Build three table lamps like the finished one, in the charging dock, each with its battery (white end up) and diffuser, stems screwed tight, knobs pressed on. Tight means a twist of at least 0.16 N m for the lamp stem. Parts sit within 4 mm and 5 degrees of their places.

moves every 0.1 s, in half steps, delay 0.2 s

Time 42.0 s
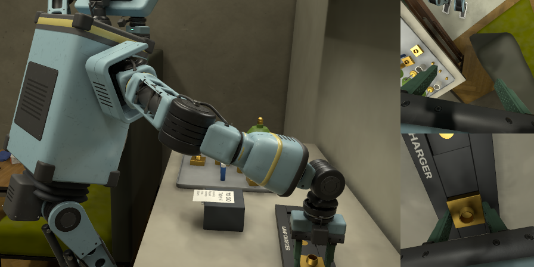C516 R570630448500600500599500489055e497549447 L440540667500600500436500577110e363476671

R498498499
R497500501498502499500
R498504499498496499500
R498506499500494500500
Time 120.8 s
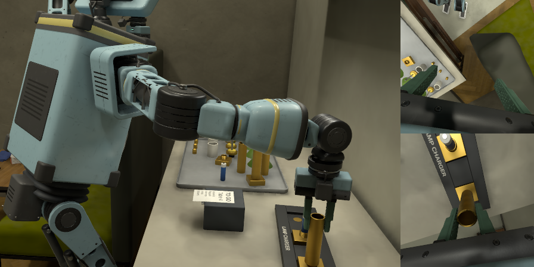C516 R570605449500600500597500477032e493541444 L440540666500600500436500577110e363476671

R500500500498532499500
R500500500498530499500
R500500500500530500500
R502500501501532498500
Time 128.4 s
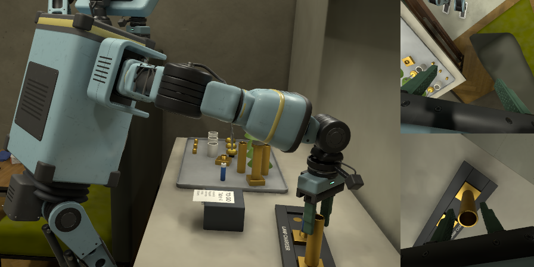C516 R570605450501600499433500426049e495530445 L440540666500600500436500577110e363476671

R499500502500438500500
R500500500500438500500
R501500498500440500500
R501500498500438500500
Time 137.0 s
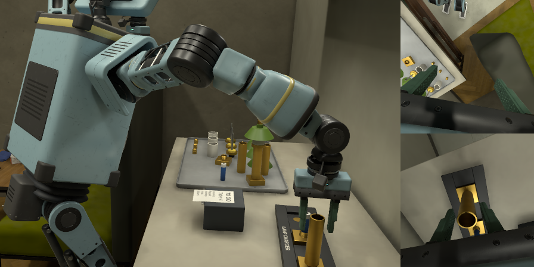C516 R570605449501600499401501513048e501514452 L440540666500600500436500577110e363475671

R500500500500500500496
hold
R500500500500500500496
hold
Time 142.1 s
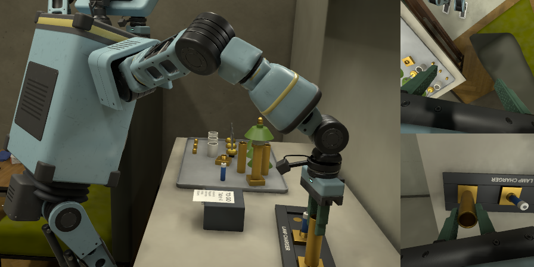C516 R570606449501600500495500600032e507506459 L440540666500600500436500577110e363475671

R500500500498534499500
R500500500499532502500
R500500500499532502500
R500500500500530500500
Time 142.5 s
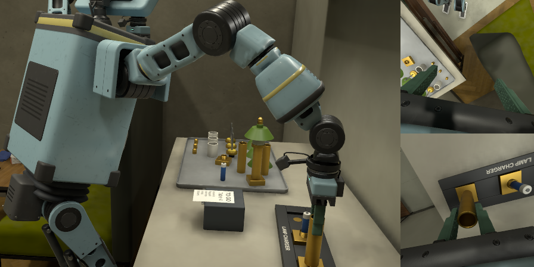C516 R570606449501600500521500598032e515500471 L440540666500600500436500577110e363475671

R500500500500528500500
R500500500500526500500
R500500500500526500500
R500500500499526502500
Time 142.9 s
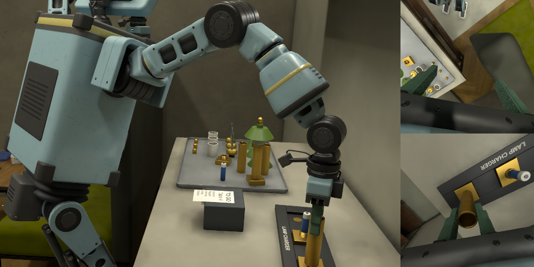C516 R570606449501600500541500591032e520498479 L440540666500600500436500577110e363475671

R500500500499524502500
R500500500500524500500
R500500500500518500500
hold
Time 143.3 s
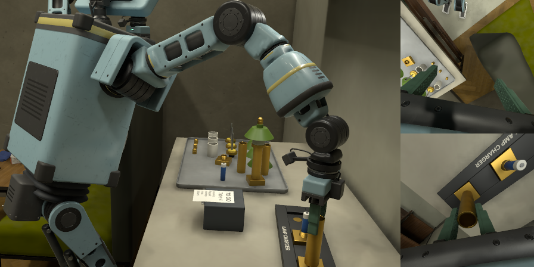C516 R570606449501600500558500582032e525499486 L440540666500600500436500577110e363475671

R500500500500502500500
hold
R500500500500500500517
hold
hold
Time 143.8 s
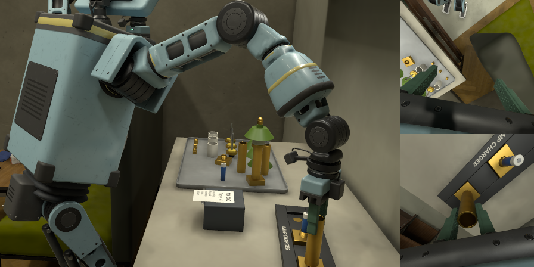C516 R570606449501600500561500579032e526499488 L440540666500600500436500577110e363475671

hold
hold
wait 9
R500500500500494500500
R500500500500472500500
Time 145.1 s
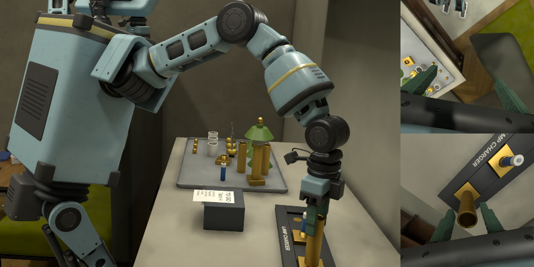C516 R570606449501600500561500580049e526499488 L440540666500600500436500577110e363475671

R500500500500450500500
R500500500500440500500
R500500500500438500500
R500500500500438500500
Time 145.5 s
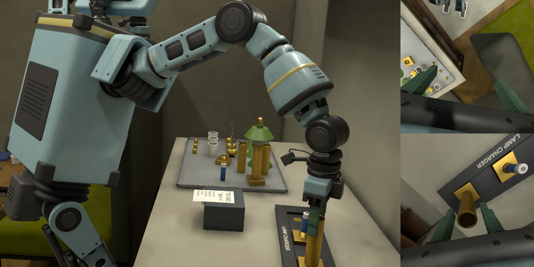C516 R570606450501600500538500592049e524499485 L440540666500600500436500577110e363475671

R502500501500438500500
R501500498497438501500
R501500498497440501500
R500500500500440500500
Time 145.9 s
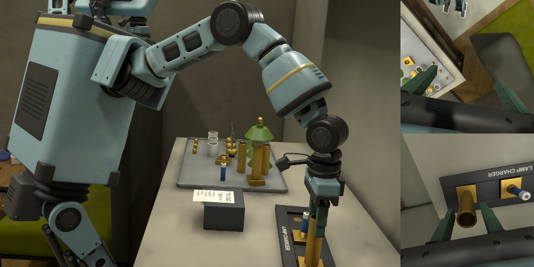C516 R570606450501600500493500600049e522498481 L440540666500600500436500577110e363475671

R500500500500438500500
R500500500500438500500
R499500502500438500500
R500500500500438500500
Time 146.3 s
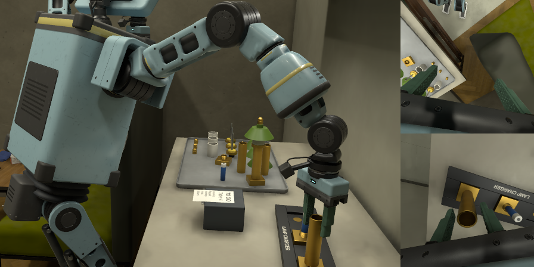C516 R570606449500600499449501586049e519499477 L440540666500600500436500577110e363475671

R500500500499438502500
R498500499499438502500
R500500500500440500500
R500500500500440500500
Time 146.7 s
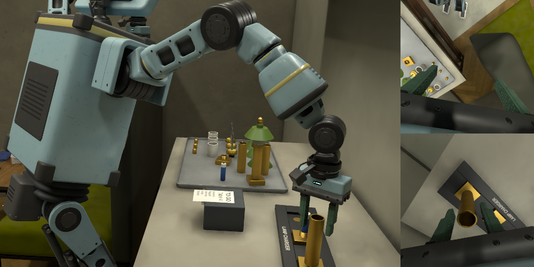C516 R570606450500600499415500553049e517499473 L440540666500600500436500577110e363475671

R500500500500438500500
R500500500500438500500
R500500500498438499500
R498500499498440499500
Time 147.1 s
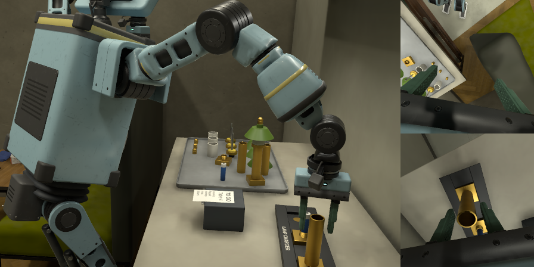C516 R570605449500600500400500510049e514501469 L440540666500600500436500577110e363475671

R498500499500440500500
R500502500499438502500
R500502500499438502500
R502500501500438500500
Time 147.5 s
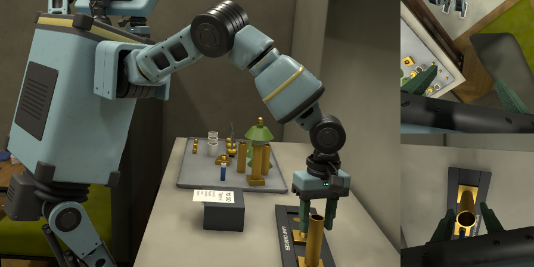C516 R569605449501600499407500464049e512502465 L440540666500600500436500577110e363475671

R500498500500440500500
R500500500500446500500
R500502500500466500500
hold
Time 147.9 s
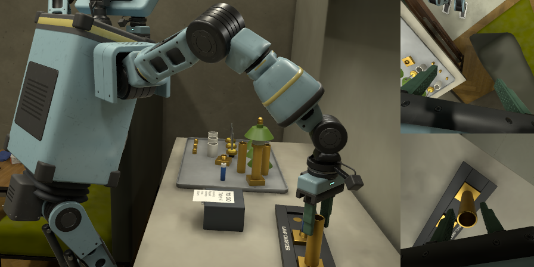C516 R570605449500600499432500427049e509504462 L440540666500600500436500577110e363475671

hold
hold
hold
hold
hold
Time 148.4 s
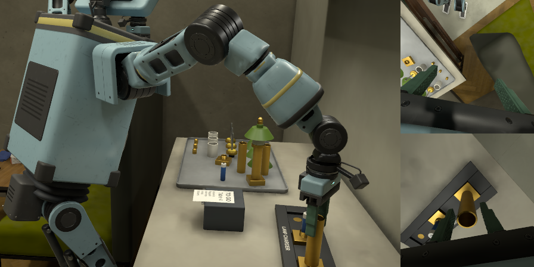C516 R570606449501600499439500420049e509504462 L440540666500600500436500577110e363475671

R502498501500500500496
hold
R500500500500500500496
hold
R500500500500500500496
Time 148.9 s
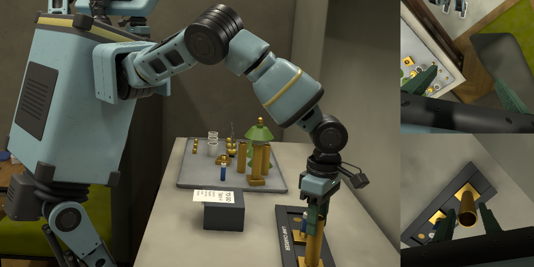C516 R570605449501600499439500420041e509504462 L440540666500600500436500577110e363475671

R500500500
R500500500500500500496
hold
R500500500500500500496
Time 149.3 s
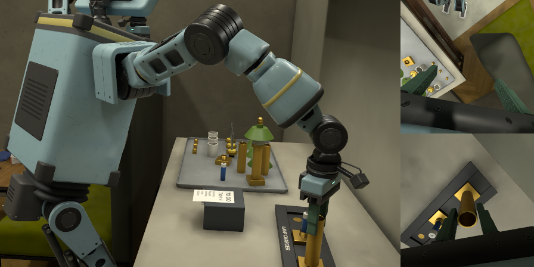C516 R570606449501600499439500420033e509504462 L440540666500600500436500577110e363475671

hold
hold
hold
R500500500500500500496
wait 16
R500500500500508500500
R500500500500536500500
R500500500500566500500
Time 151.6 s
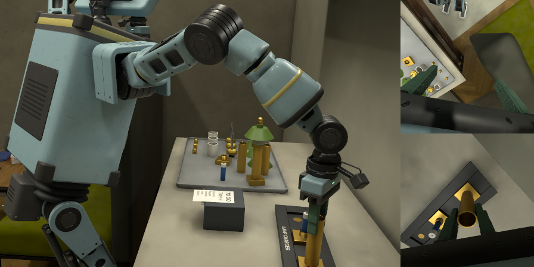C516 R570606449501600499438500422032e509504462 L440540666500600500436500577110e363475671

R500500500500578500500
R500500500500578500500
R500500500500578500500
R500500500500580500500
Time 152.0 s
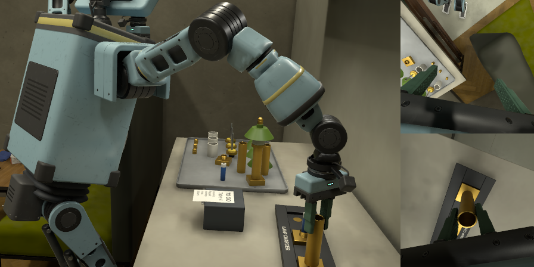C516 R570606449500600499407500464032e512502466 L440540666500600500436500577110e363475671

R500500500501580498500
R500500500501580498500
R500502500500580500500
R500502500500580500500
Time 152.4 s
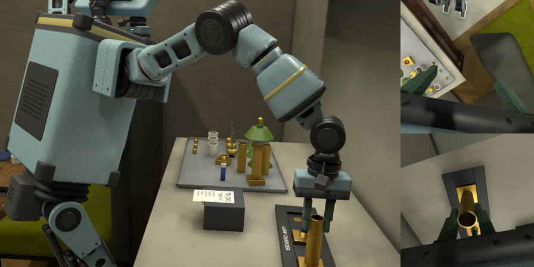C516 R570606449500600500403501523032e515500471 L440540666500600500436500577110e363475671

R500502500500578500500
R500500500500580500500
R500500500500580500500
R500500500500578500500
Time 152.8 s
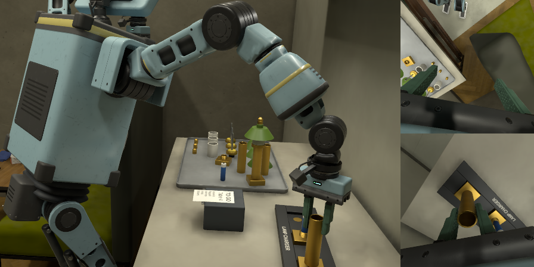C516 R570606449500600500433500574032e519499476 L440540666500600500436500577110e363475671

R500500500500580500500
R500500500500580500500
R500500500500580500500
R500500500500578500500
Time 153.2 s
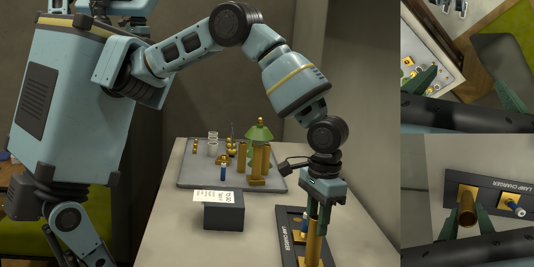C516 R570606449500600500486500599032e523499482 L440540666500600500436500577110e363475671

R500500500500580500500
R500500500500580500500
R500500500500572500500
R500500500500542500500
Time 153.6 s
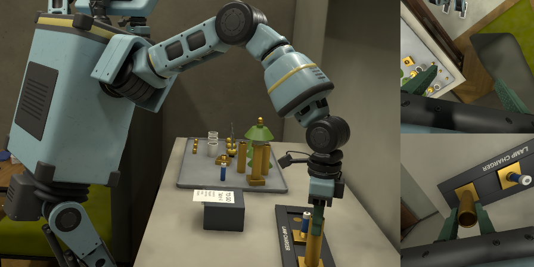C516 R570606449501600500545500590032e526500488 L440540666500600500436500577110e363475671

hold
R500500500500502500500
hold
hold
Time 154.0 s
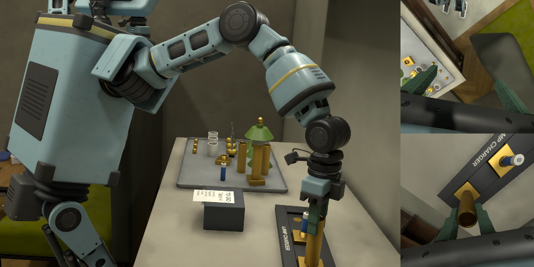C516 R570606449501600500561500579032e527500490 L440540666500600500436500577110e363475671

R500500500500500500517
hold
hold
hold
hold
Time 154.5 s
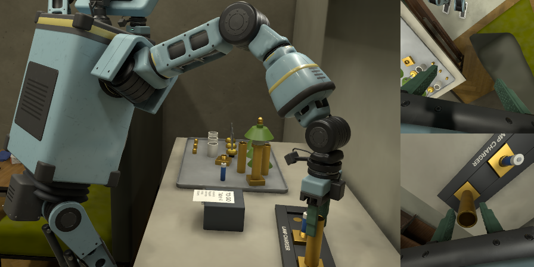C516 R570606449501600500561500579049e528500490 L440540666500600500436500577110e363475671

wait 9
R500500500500494500500
R500500500500472500500
R500500500500450500500
R500500500500440500500
R500500500500438500500
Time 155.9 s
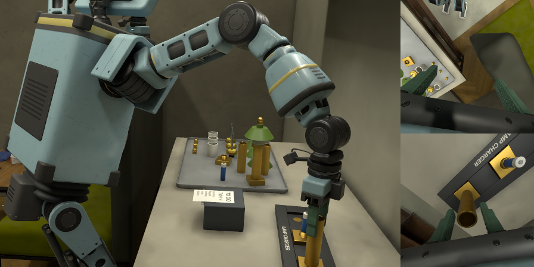C516 R570606449500600500549500587049e526500488 L440540666500600500436500577110e363475671

R500500500500438500500
R500500500499438502500
R500500500497438501500
R500500500498438499500
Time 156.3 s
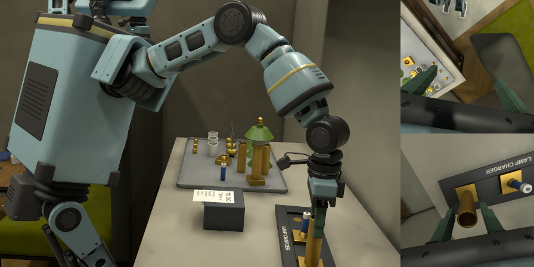C516 R570606449500600500505500600049e524499484 L440540666500600500436500577110e363475671

R499500502500438500500
R499500502500438500500
R500500500500440500500
R500500500499440502500
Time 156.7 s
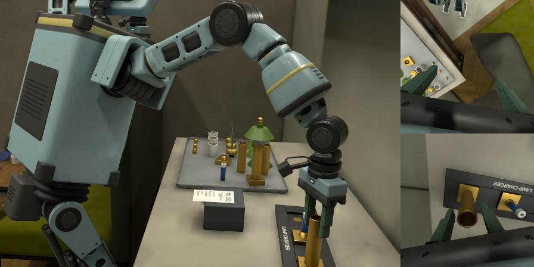C516 R570606449500600499459501591049e521498480 L440540666500600500436500577110e363475671

R500500500499438502500
R500500500500438500500
R501500498500440500500
R500500500500440500500
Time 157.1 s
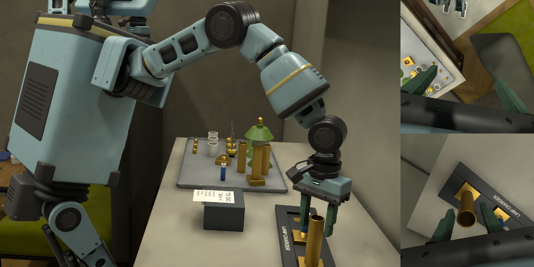C516 R570606450500600499422501563049e518499475 L440540666500600500436500577110e363475671

R500500500500438500500
R500500500500438500500
R500500500500438500500
R500500500500438500500
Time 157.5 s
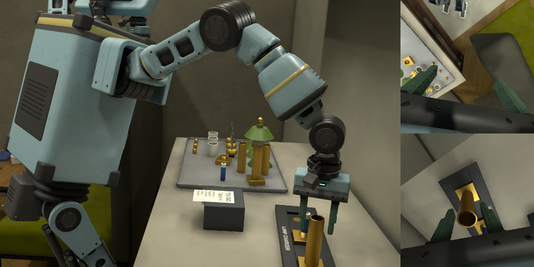C516 R570606449500600499402501522049e516500471 L440540666500600500436500577110e363475671

R500500500499438502500
R501500498497440501500
R500500500498440499500
R500500500500440500500
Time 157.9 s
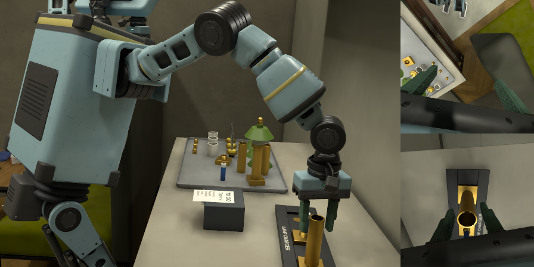C516 R570606449500600499403500475049e513501468 L440540666500600500436500577110e363475671

R498500499500438500500
R498502499500438500500
R500500500500444500500
R502500501500468500500
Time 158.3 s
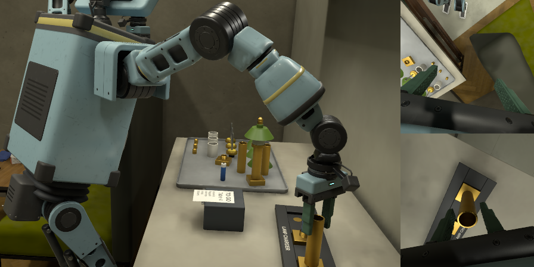C516 R570606449501600499425500434049e511502464 L440540666500600500436500577110e363475671

R500500500500490500500
hold
R500500500
hold
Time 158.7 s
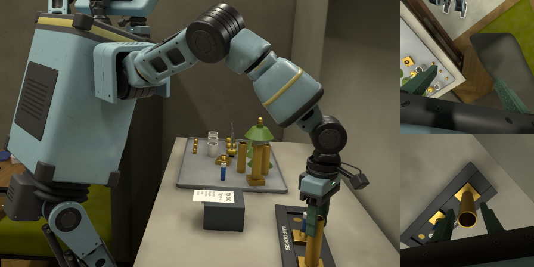C516 R570606449501600499439500421049e510503463 L440540666500600500436500577110e363475671

hold
hold
R500500500500500500496
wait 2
R500500500500500500496
hold
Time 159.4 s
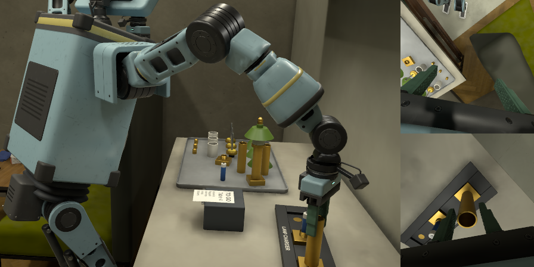C516 R570606449501600499439500421045e510503463 L440540666500600500436500577110e363475671

R500500500500500500496
hold
R500500500500500500496
hold
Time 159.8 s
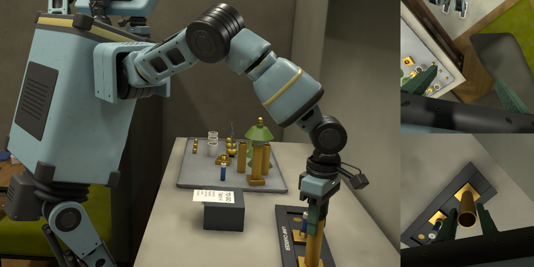C516 R570606449501600499439500421037e510503463 L440540666500600500436500577110e363475671

R500500500500500500496
hold
hold
hold
R500500500500500500496
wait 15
R500500500500508500500
R500500500500536500500
R500500500500564500500
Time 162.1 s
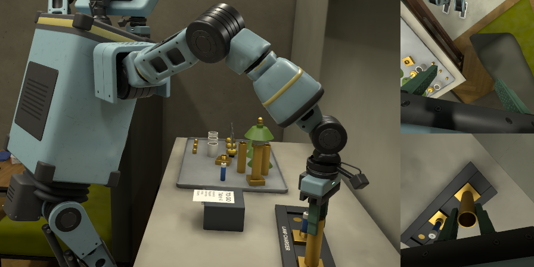C516 R570606449501600499439500421032e510503463 L440540666500600500436500577110e363475671

R500500500500578500500
R500500500500580500500
R500500500500580500500
R500500500501580498500
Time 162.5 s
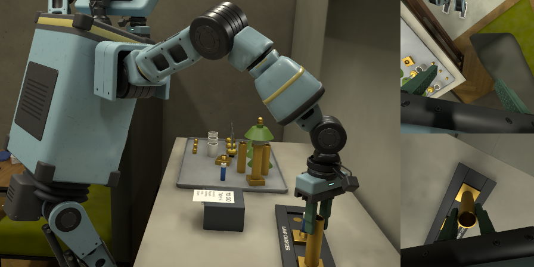C516 R570606449501600499410500457032e513501467 L440540666500600500436500577110e363475671

R500500500501580498500
R500500500500580500500
R500500500500580500500
R500500500501580498500
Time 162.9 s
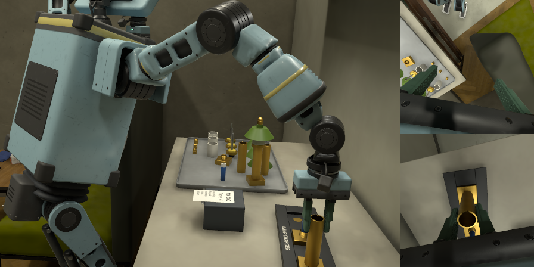C516 R570606449500600499401500516032e517500473 L440540666500600500436500577110e363475671

R500500500501580498500
R500502500500578500500
R500502500500580500500
R500502500500580500500
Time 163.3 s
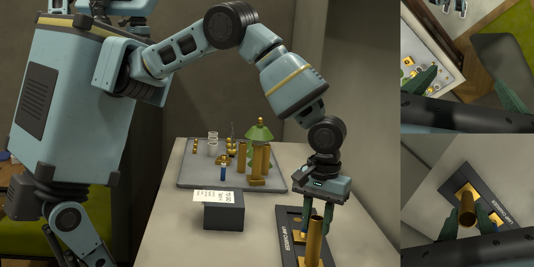C516 R570606449500600500428500569032e520499478 L440540666500600500436500577110e363475671

R500500500500578500500
R500500500500580500500
R500500500500578500500
R500500500500580500500
